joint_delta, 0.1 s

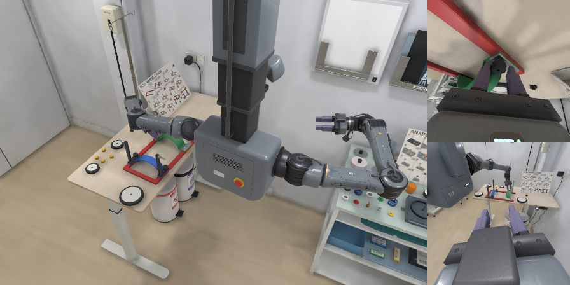R joints 87 77 -77 108 -36 76 55, 396 -223 1304, -31 94 -14, 93 33 17, 44. L joints -40 78 29 53 -78 30 -4, 268 712 936, 33 -38 -86, 76 65 0, 37. Torso joints 481. Base. Camera -876 -413 2228, 64 39 -66, 51 -86 -1

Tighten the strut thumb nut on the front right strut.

R499500502500503500504500 L455401676587491365633500 T499 B500500500
